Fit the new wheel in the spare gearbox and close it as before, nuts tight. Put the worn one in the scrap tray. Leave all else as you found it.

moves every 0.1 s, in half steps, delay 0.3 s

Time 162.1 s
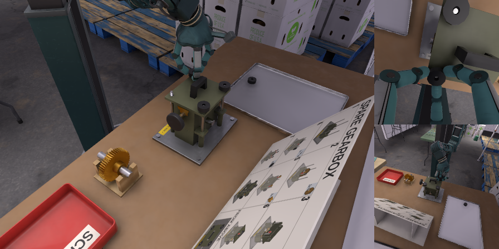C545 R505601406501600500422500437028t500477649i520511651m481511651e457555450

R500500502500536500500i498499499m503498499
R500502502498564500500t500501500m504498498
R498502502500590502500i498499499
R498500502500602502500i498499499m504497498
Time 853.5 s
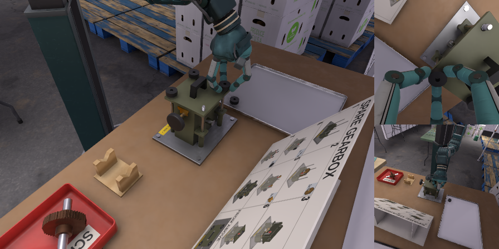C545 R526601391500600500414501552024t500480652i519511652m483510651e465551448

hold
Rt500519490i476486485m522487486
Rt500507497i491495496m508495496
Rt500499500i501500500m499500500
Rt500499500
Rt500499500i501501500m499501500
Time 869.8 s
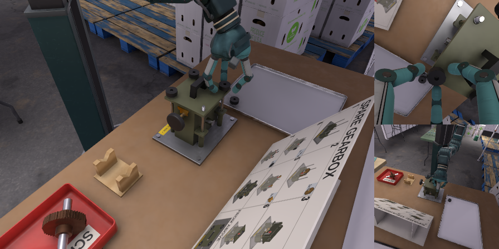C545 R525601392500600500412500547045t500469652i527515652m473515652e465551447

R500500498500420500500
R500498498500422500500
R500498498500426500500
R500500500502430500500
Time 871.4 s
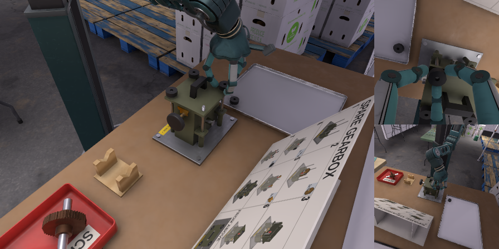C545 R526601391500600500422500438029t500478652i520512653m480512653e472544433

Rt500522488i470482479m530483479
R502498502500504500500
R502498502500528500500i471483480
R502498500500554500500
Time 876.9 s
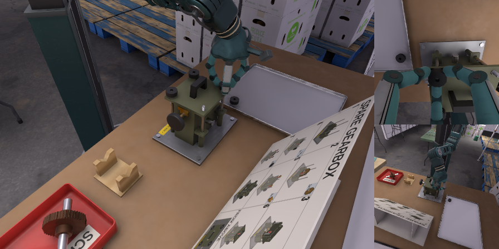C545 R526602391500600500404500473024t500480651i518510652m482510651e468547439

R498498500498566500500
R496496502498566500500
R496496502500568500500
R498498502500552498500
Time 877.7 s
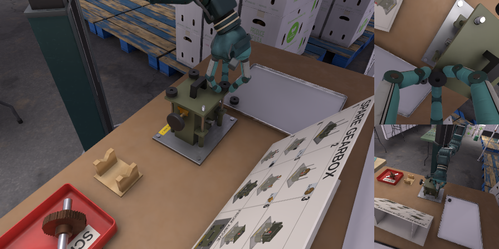C545 R526602391501600500417501556024t500480651i518510652m483510651e464551448

Rt500506497i491495496m508496496
Rt500499500i501500500m499500500
Rt500499500
R498498502t500499500i501501500m499501500
Rt500499500i501501500m499501500
Rt500495500i505503500m495503500
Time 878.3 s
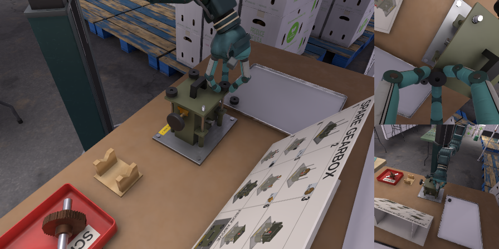C545 R526601391501600499417501556027t500478651i520511652m481511651e464551448

Rt500491500i507504500m494504501
Rm494503501
Rt500496501i503502500m496502501
hold
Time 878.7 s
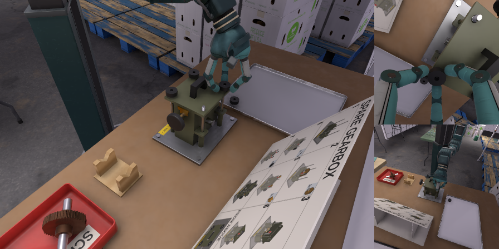C545 R525601391501600499417501556037t500473652i524514652m477513652e464551448

R500500500500488502500
R500500500500470502500
R500502498500448500500
R498502498502430500500
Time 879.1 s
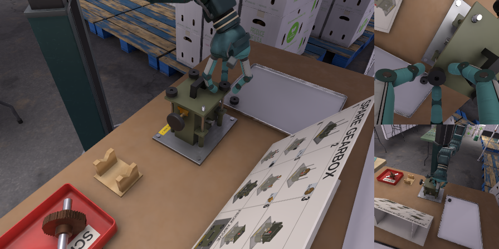C545 R525601392500600499415500553045t500469653i527516652m474515652e464551448

R498500500502420500500
R500500498500418500500
R500500500500422500500
R500500500500426500500
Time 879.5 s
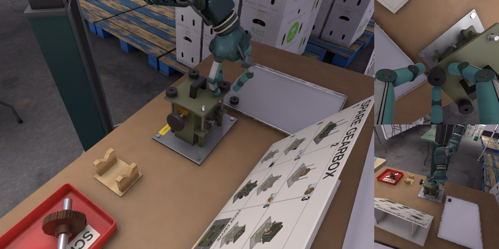C545 R525602392500600500400500507046t500469653i527515652m473516653e466549443

R502498500500430500500
R502498498502438500500m499500500
R500500498502462500500
hold
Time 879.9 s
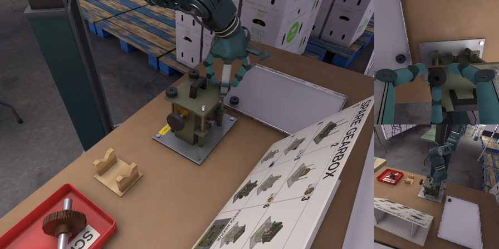C545 R525601392500600499413500452045t500469653i527515652m473515652e470546436

hold
hold
Rt500506500i496497500m505497500
Rt500512500i491495500m510494500
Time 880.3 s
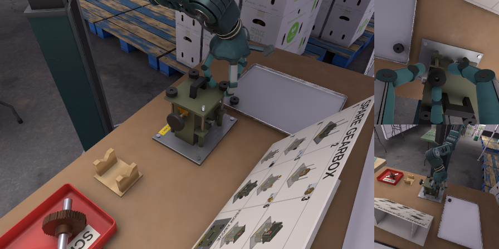C545 R525601391500600500422500438046t500469653i527515652m473516652e472544433

Rt500512500i490494500m510494500
Rt500504498i495497498m505497498
Rt500511495i485491493m514492493
Rt500518491i477487487m522488487
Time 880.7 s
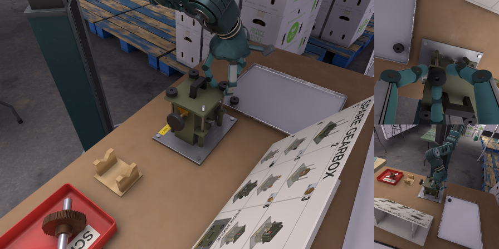C545 R526601391500600500422500438029t500478653i521512653m480511653e472544433

R500498502500516500500t500519491i477486486m522487487
R500498502500542500500
R500498502500560500500t500517492i478487488m521488488
R500498502498566500500t500518491i477486486m522487487
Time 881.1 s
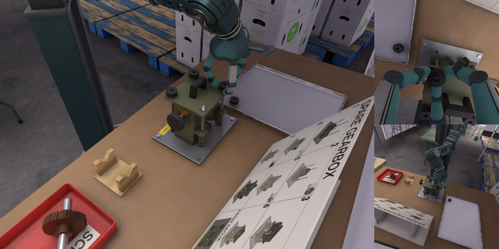C545 R526602391500600500419500442025t500480652i519511652m482510651e471544434

R500498502498566500500
R500496502500566500500t500521489i474485483m525485484
R500496502500566498500t500523487i471483480m527484481
R500498502498566498500t500525486i470482479m529483480
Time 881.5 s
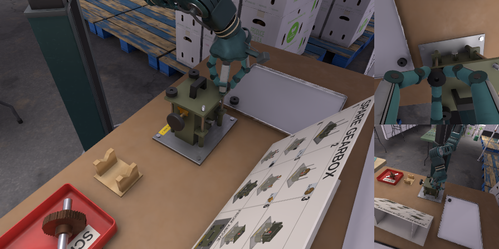C545 R525602391500600500401500486024t500480652i518511652m482510651e467548440

R500496502498568500500
R500496502500568500500
R500496502500552500500
R500496502498524500500
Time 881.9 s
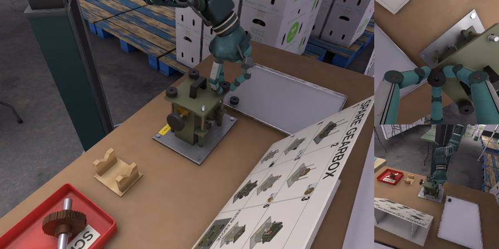C545 R525602391500600500407500536024t500480652i518511652m483510651e465550446

hold
hold
Rt500517491i479487487m520488488
Rt500506498i492495497m507496497
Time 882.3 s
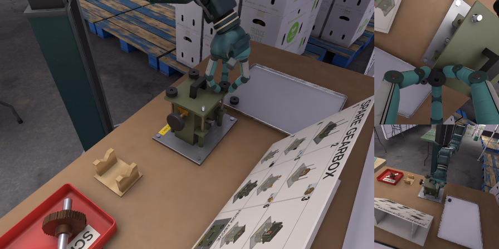C545 R525602391500600500418500557024t500480652i518511652m483510651e464551448

Rt500499500i501500500m499500500
Rt500499500
Rt500499499i501501499m499501499
Rt500498499i501501499m499501499
R500500500t500495500i504502500m495503500
Rt500492500i507504500m493504501
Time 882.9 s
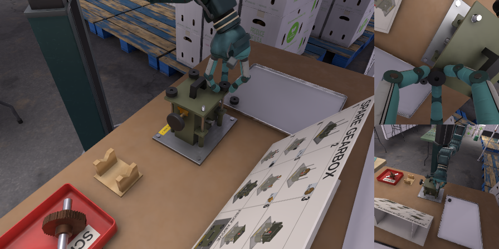C545 R525601391500600499418500557029t500477652i521512652m481511652e464551448

Rt500493501i506503501
Rm496502501
R500500500500498500500
R500500500500486500500
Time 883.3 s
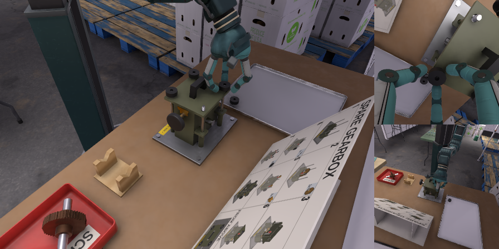C545 R526601391500600499418500557043t500470652i526515652m475514652e465551448

R498500500500472500500
R498502500500450500500
R500502500500428500500
R500500500502420500500
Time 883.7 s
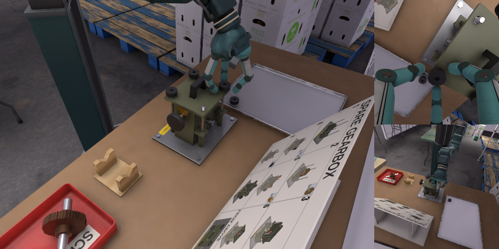C545 R525601391500600499412500547045t500469652i527516653m474515652e464551448

R500500498500420500500
R500500498500422500500
R500500498500426500500m499500500
R500500500500430500500
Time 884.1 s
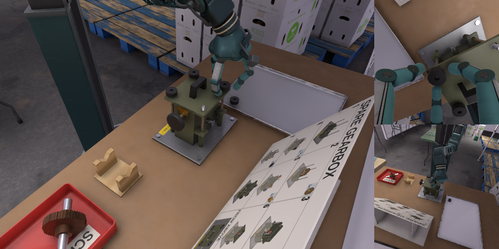C545 R525601391500600500400500491046t500469652i527516653m473515652e466549442

R502500500500438500500
R502498500502462500500
hold
hold
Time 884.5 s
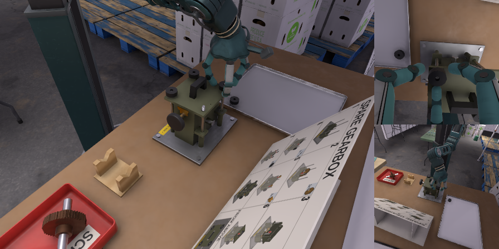C545 R526602392500600499419500442046t500469652i527516653m473515652e471544434

Rt500503500i497498500m502499500
Rt500508500i492496500m507496500
Rt500512500i489494500m510494500
Rt500502499i496498499m503498499
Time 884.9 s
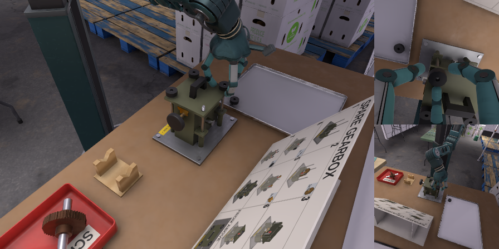C545 R526601392501600500422501438045t500469652i527516653m473515652e472544433

Rt500511496i486492494m514492494
Rt500518491i476486485m523487486
R500500500t500524488i470482479m530483480
Rt500516493i476486486m522487487
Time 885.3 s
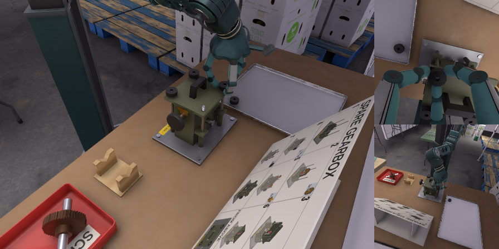C545 R526601391500600500422501438028t500478651i519511652m480511652e472544433

R500498500498504500500t500514493i477487487m521488488
R500500500498528500500
R500500500500554500500
R498500500500564500500t500516492i476486485m522488487
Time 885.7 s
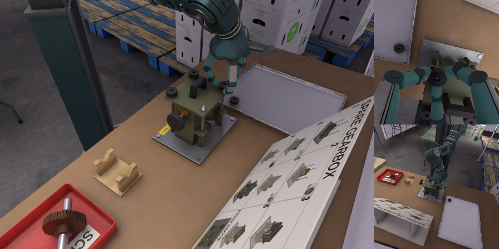C545 R526601392500600500421500439024t500481651i519511652m482510651e471544433

R498500500500566500500t500515493i477487487m521489488
R498500500500566500500t500516492i476486485m522488487
R498500500500566500500t500518490i473485482m525486484
R498500502500566500500t500521488i470483479m528485481
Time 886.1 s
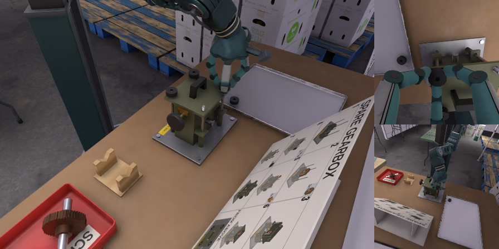C545 R526602391500600500402500479024t500481651i519511652m482510651e467548440

R498500502500566500500t500522488i469482478m529484480
R498498502500566500500m529484480
R498498502500562500500m529484480
R498498502498538500500
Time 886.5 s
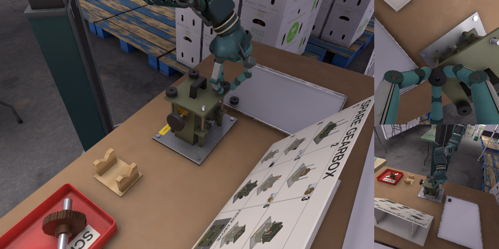C545 R526602391501600500404500530023t500481651i518511652m483510651e465550446

R498498502498514502500
hold
Rm529485480
Rt500517492i475486485m523488487
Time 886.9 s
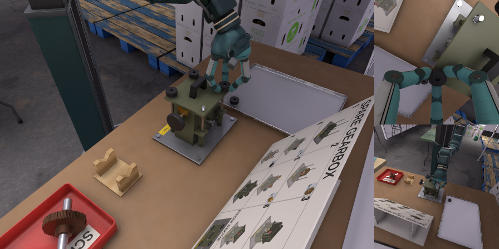C545 R526602391500600499418501557023t500481651i518511652m483510651e465551448

Rt500506497i491495496m508496496
Rt500499500i501500500m499500500
Rt500499500
Rt500499500i501501500m499501500
R498500502t500499500i501501500m499501500
Rt500494500i505503500m495503500
Rt500491500i506504500m493504500
Rt500491501m494504501
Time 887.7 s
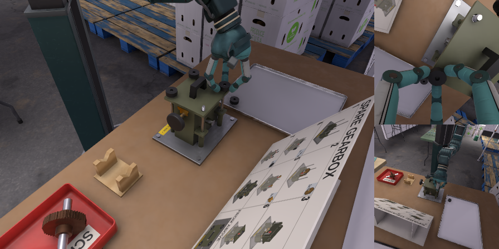C545 R526601391500600499418500557029t500478651i521512652m480511652e465551448

Rt500495501
R500500500500498500500t500499501
R500500500500486500500
R500500498500470500500
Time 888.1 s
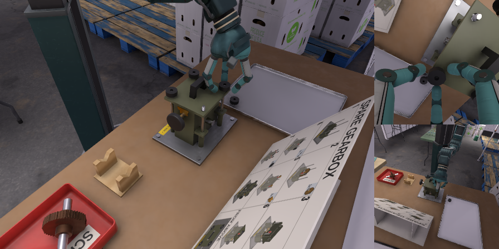C545 R525601392500600500418500557045t500469652i527515652m474515652e465551448

R500500498500448500500
R498500498502430500500
R500500498502422500500
R500500498500420500500
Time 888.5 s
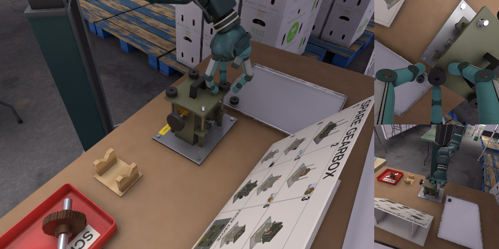C545 R525602392500600500407500536045t500469653i527516652m474515652e465550447

R500500500500422500500
R500498500500424500500
R502498500500430500500
R502500498502438500500
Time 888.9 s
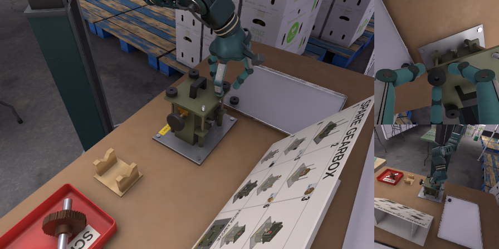C545 R525602391500600500403500477045t500469653i527516652m473515652e467548440

R500500498502462500500
hold
hold
Rt500503500i498499500m502499500
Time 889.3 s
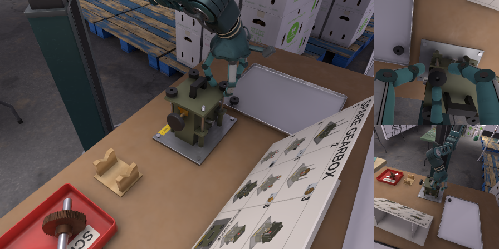C545 R526601391500600500422500438045t500469653i527516652m473515652e472544433

Rt500509500i493496500m507496500
Rt500512500i490494500m510494500
Rt500503500i498499500m502499500
Rt500512495i485492493m515491493
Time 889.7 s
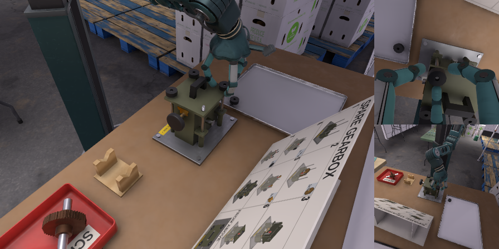C545 R526601391500600500422500438040t500472653i525515652m475514653e472544433

Rt500526485i469482478m531482478
Rt500538474i457475461m543475460
hold
R498498502500504500500t500531481i464479471m538478469
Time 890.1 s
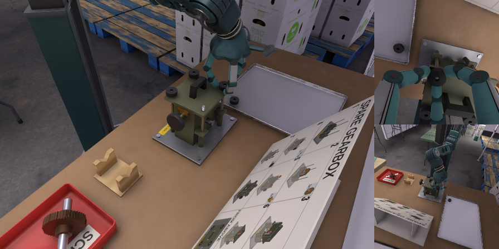C545 R526602391500600500422500438025t500480651i518511651m482510651e472544433

R498498502500520500500t500532479i462478467m540477465
R498498502500538500500t500535475i459476461m543475459
R498498502498548500500t500537473i457475459m545474456
R498498502498550500500
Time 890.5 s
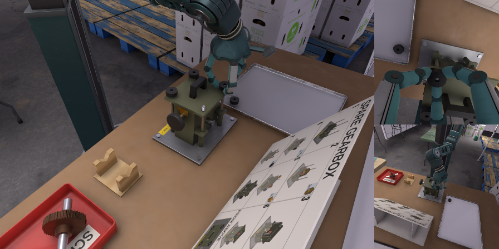C545 R526602391500600500418500443023t500481651i517510651m482510651e471544434

R496496502500550498500
R496496502500550498500i457476459
R498496502500550500500
R498496502500550500500
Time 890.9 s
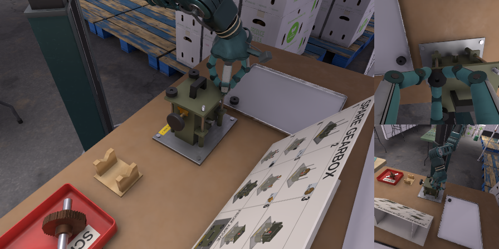C545 R526602391500600500403500476023t500481651i517510651m482510651e468547439

R498496504500550498500
R498496504498550500500
R498496504498548500500
R498496504500548498500
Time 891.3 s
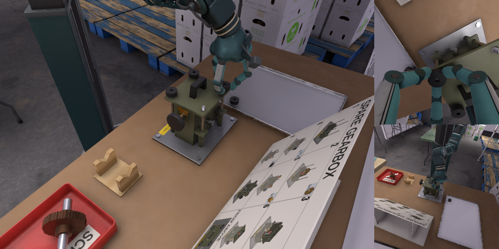C545 R526602391500600500401500514023t500482651i517510650m482510651e465549444

R498496504500550500500
R498496504500546500500
R498496504498528500500
R498496506498510500500
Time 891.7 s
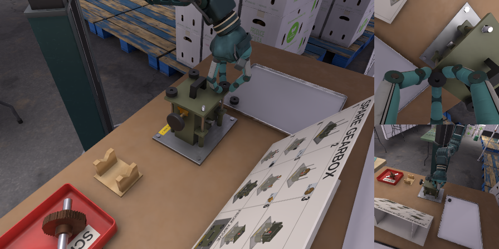C545 R526602391500600500413500549022t500482651i517510650m482510651e465550447

hold
hold
Rt500520489i474486483m527484482
Rt500499500i499500500m501500500
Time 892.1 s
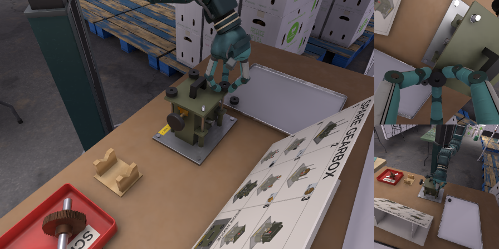C545 R526602391500600500419500559023t500482651i517510651m482510651e465551448

Ri501500500m499500500
Rt500499500i501500500
Rt500500499i501500499m499501499
R500500502t500499499i501501499m498501500
Rt500493500i506504500m493504501
Rt500491501i508505501
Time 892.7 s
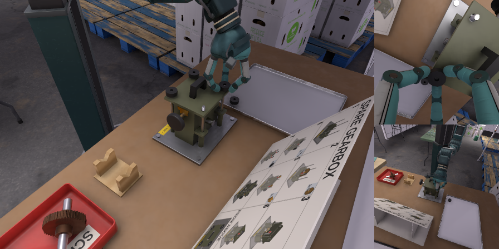C545 R525601391500600499419500559029t500477652i520511651m480511651e465551448

Ri506504501
Rt500497501
R498500500500494500500
R498500500500480500500
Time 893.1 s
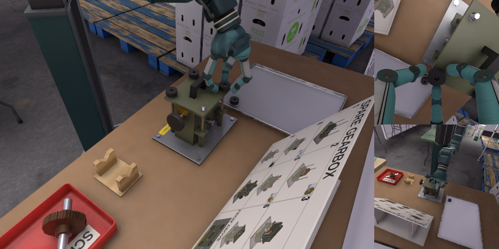C545 R525601391500600500419500559044t500469652i526515652m474515652e465551448

R498500500500460500500i500500501
R500500500500436500500
R500500500502422500500
R500500498502418500500
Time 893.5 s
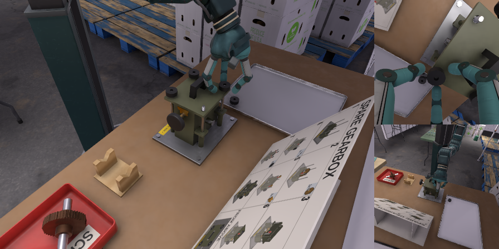C545 R525601392500600500411500545045t500469653i527516652m474515652e464551447

R500500498500418500500
R500500498500420500500
R500500498500426500500
R502500500500430500500
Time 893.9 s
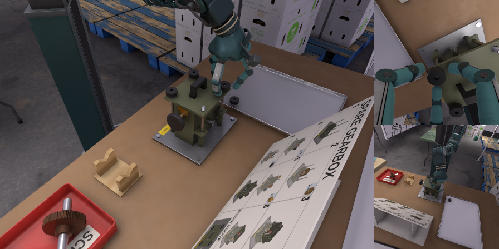C545 R525602392500600500401500485045t500469653i527516653m474515652e467548441

R500500500502448500500
R500500500502476500500
hold
hold
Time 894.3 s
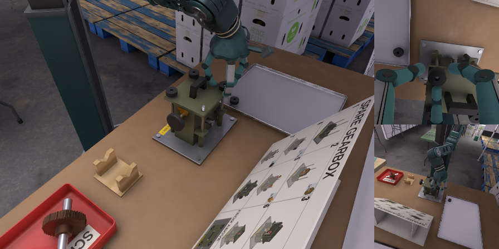C545 R525602392500600500420500439045t500469653i527516653m474515652e471544434

Rt500503500i497498500m502499500
Rt500509500i492495500m507496500
Rt500512500i489494500m510494500
Rt500510496i486492494m513492495
